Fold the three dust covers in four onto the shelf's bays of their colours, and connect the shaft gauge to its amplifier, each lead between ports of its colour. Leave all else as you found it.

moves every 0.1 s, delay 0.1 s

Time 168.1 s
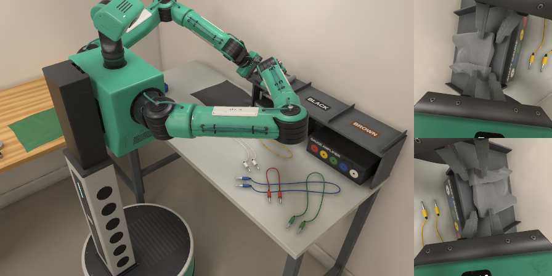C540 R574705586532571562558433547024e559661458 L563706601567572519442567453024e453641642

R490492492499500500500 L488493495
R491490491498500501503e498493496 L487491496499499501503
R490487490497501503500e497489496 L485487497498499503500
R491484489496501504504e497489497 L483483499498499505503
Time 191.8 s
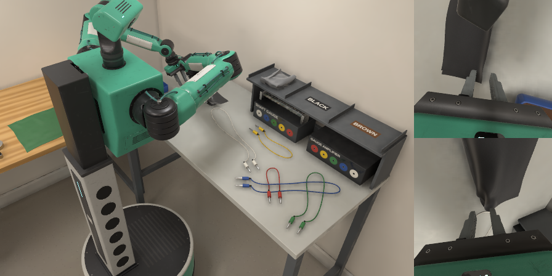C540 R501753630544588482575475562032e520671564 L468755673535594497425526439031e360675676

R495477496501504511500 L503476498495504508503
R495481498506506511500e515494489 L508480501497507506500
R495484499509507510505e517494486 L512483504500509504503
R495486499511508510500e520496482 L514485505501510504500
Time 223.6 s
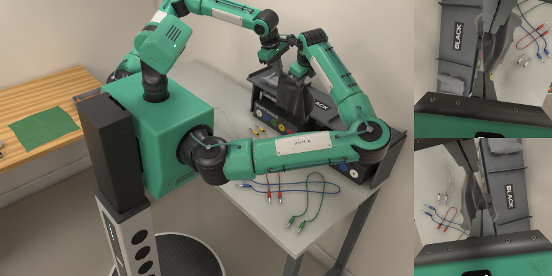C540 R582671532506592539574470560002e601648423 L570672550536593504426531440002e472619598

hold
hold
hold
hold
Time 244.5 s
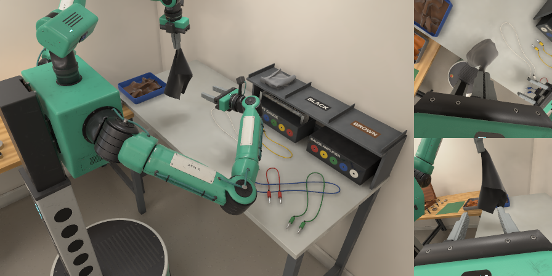C540 R499695558424508565565500576059e522710432 L470666594505600508590500456002e378601616

L498499501
L498499501
hold
hold
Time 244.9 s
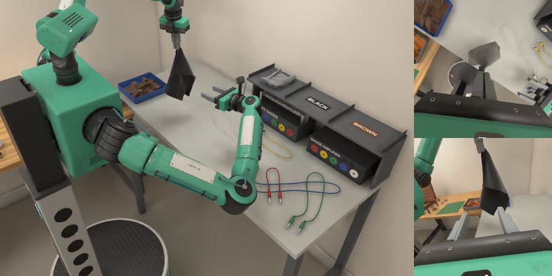C540 R499695559424508565565500576059e522710433 L470666595505600508590500456002e378601616

hold
hold
hold
hold
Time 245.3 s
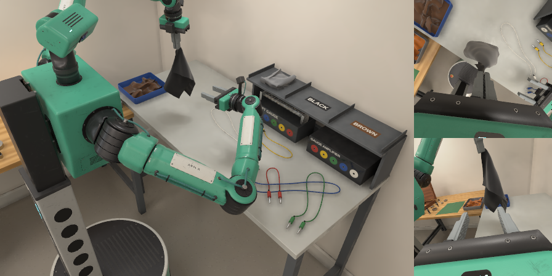C540 R499695559424508565565500576059e522710433 L470666595505600508590500456002e378601616

hold
hold
hold
R497500502501501501500 L498497500500502500500
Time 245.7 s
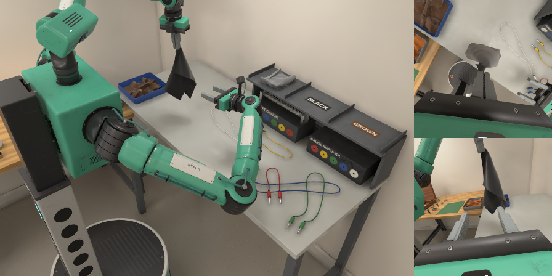C540 R499695559424508565565500576059e522710433 L470666595505600508590500456002e378601616

R495501506502502502500e497511505 L497494501500504499500
R493503510503503503500e495516507 L497490502500508499500
R492505513504504503497e493519508 L496487503501512499500
R490506515506505504500e490524510 L496485503501514498500
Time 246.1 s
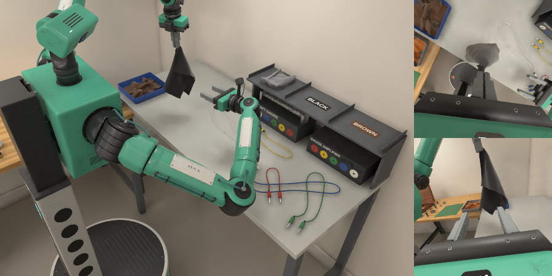C540 R497696561426505567567500574059e521714434 L469664595506599508587499451002e377602617

R490506516506506505500e487529512 L496485503501515498500
R490506517506506505500e487528512 L496484503501515498500
R491506516506506505496 L496484504502515498500
R491506516506506504500 L496484504502516498500
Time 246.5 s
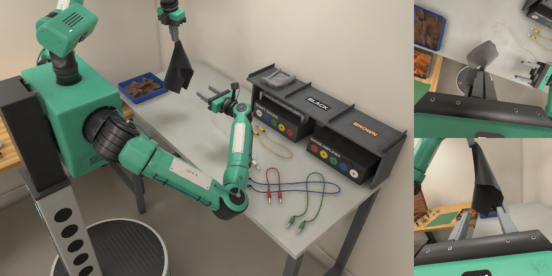C540 R494698568431494572573499569056e516724438 L468658597510599508574498433002e373602619

R491506516506506504500 L496485503501515499500e495503504
R491506516506506505500 L496484502501515499500e495502503
R491507516506506505496 L496484503501515498500e495503504
R490506516506505505500e480527516 L496484503501515498500
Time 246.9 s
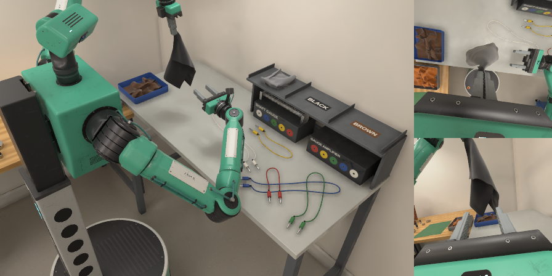C540 R491701575438482577578498562052e511734442 L467651598514599508557498418002e370603621

R490507516506505505500e474531519 L496484503501516498500
R491506516506506505500e474529518 L496484503502516498500
R491507515506506504497e476525516 L496484502502515498500
R491506514505505504500 L496485502501514499500
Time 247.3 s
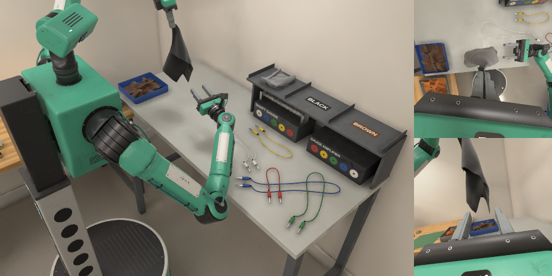C540 R487704581446471579583499556048e501745448 L466645600518598506537499407002e367605623

R492505513505505504500 L496486501501514499500
R494504510504504503500 L497489501501511499500
R495503506503503502500 L498492501501507499500
R497501503
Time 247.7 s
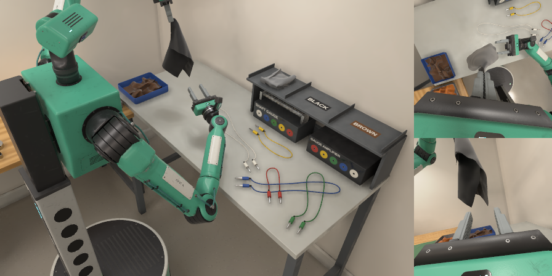C540 R484706587453463580586500550045e492753454 L465639601521598504519500402002e366606624

hold
R500499499 L499499498
hold
hold
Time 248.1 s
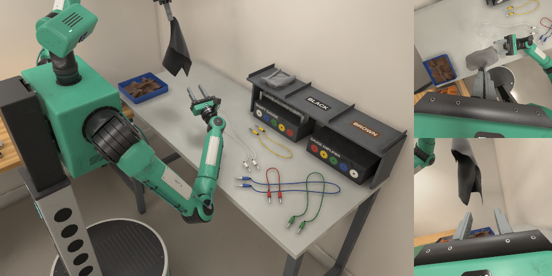C540 R484706588455461580587500549045e491755455 L465639601521598504516500401002e366606625

hold
hold
R499499498 L499499498
hold
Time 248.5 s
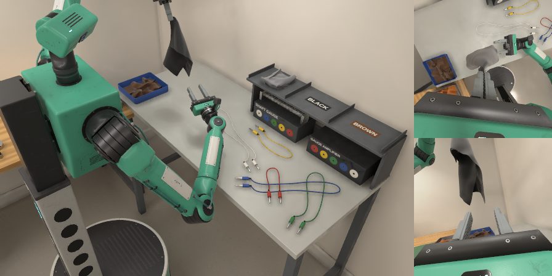C540 R484706588455461580587500549045e491755455 L464639601521598504517500401002e366606625

hold
hold
hold
hold
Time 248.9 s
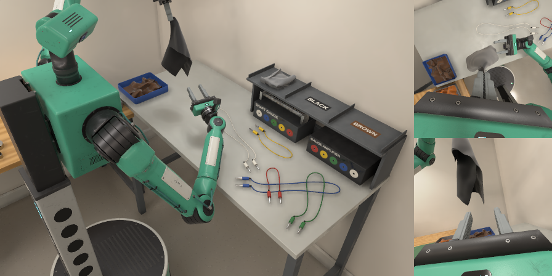C540 R484706588455461580587500549045e491755455 L464639600521598504517500401002e366606625

R498497502501500501500
R496496505501499501496
R493494510502499501500
R491491514503499502495
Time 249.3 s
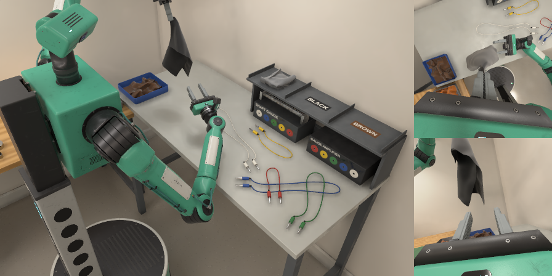C540 R483706589455460580587501550044e490755456 L465639600521598504517500401002e366606625

R489489517504499502500
R489489517504499502500e495501524
R489489517503499502500e497499522
R489489516502499501500
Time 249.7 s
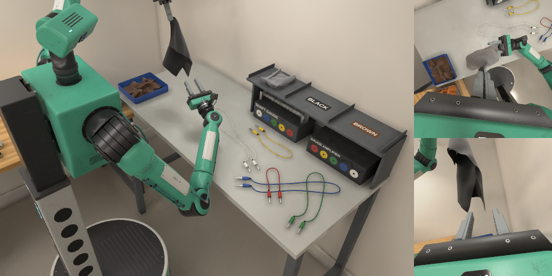C540 R479702596455455577586500551039e487756465 L464639601521598504517500401002e366606625

R489489515
R490489514500500500497
R492492511500500500500
R495495507
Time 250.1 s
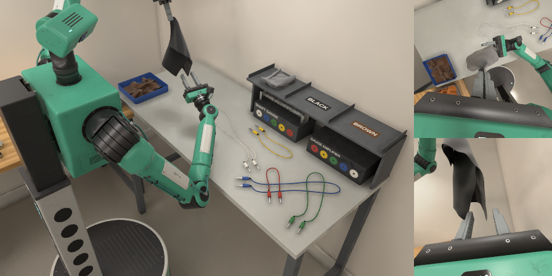C540 R475698602454453575585500552036e486756473 L464639601521598504517500401002e366606625

hold
R499498500
hold
hold
hold
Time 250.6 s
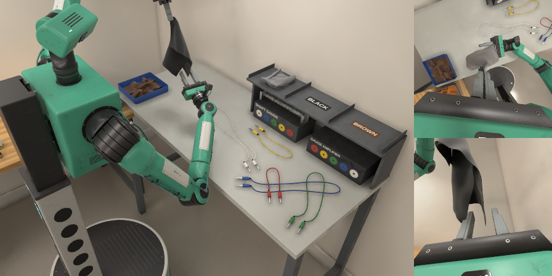C540 R474696605454453575585500552036e486755475 L464639601521598504517500401002e366606625

hold
R499499498500500500464
hold
hold
hold
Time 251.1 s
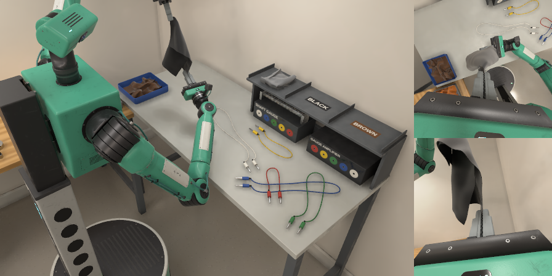C540 R474696604454453576585501552002e486755475 L464639601521598504517500401002e366606625

hold
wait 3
R501497497498500499500 L499499500500502500500
R504493493495499497500 L498499502500504499500
R508488489492499494500 L497500504500506499500
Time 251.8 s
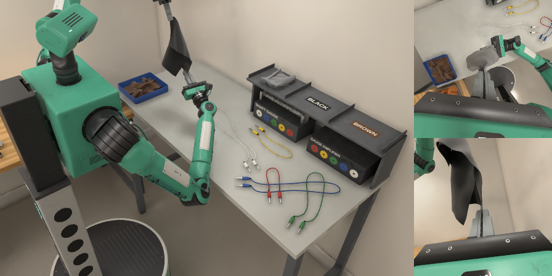C540 R474696604454455576585501552002e487754475 L464639601521598503515500401002e366606625

R510484485489498492500 L496500506500508499500
R512482482486498491500e558446474 L495500507500509499500
R513481481485498490500e556437473 L494500508500510499500
R512481481486498490500e548434475 L494500508500510499500
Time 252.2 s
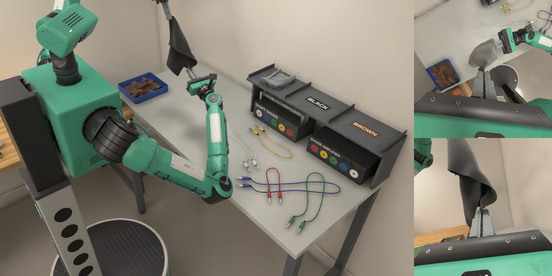C540 R478690598448474581584500554002e507739466 L463639604523597501503500400002e364609628

R512481480486498490500e540434477 L494500508500510499500
R512481480485498491500 L494500508500511498500
R512481480485498491500 L494500508500511498500e495508506
R512480480485498490500 L494500508500510499500e495507506
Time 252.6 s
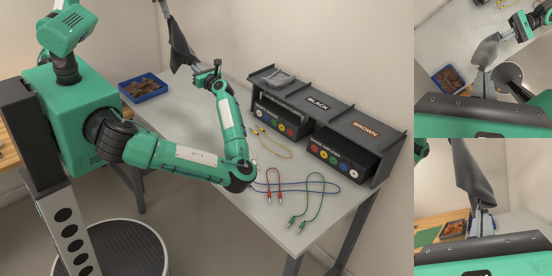C540 R483683590444500583583500556002e524711455 L461639608525597497487500401002e361613631

R512481480485498490500 L494501508500510499500e496508507
R509481483485498490500 L495503507499510498500e496511508
R507481487486498490500 L496507507499511497500e495513509
R504481492486498490500 L497510505498511496500
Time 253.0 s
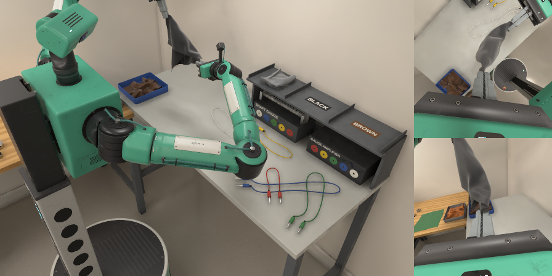C540 R488676583444526579582500558002e530688449 L459641611526596493473500404002e358616634

R502481494486498490500 L498513504497511496500
R500482495486498490500 L498515503497512496500
R501481495486498489500 L498515503497512495500
R501481495485498489500 L498515503497512495500
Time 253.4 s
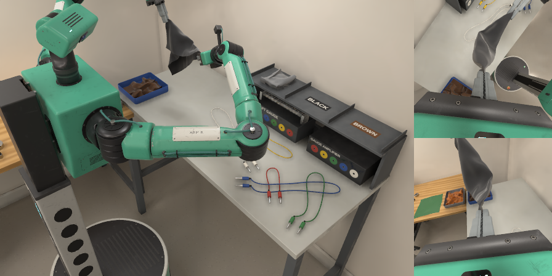C540 R490669580448549570581500559002e531672452 L458647613530594484457499410002e356623638

R501482495486498489500e496463518 L498514503497511495500
R501481495486498490500 L498514503497511495500
R501481494486498490500 L498515503497512496500
R501481494486498489500 L498515503497512496500e497515507
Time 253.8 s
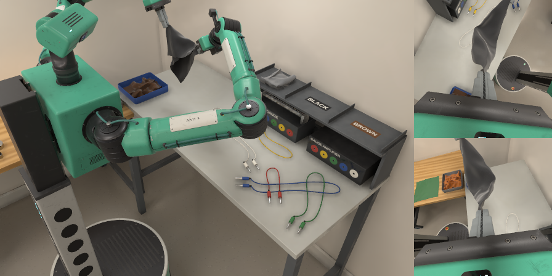C540 R491662578456570556579500561002e530656459 L458653615533591475442499418002e353631643

R502481494486498489500 L499514503497511495500
R502481493486498490500 L498514502498511495500
R501483494487499491500 L498513502498510496500
R501486495491499492500 L499509501498508497500
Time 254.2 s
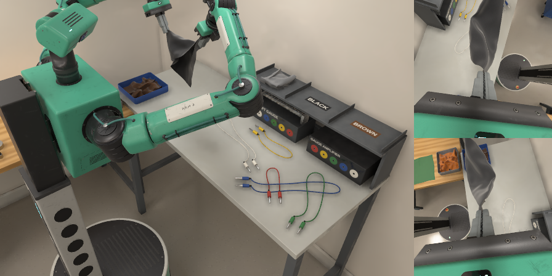C540 R493654576467586540578501563002e526643467 L458660617534588466429500429002e350638645

R501491496494499495500 L499506500499505498500
R500495497497499498500 L499502499499503499500
hold
L500499498500500500500
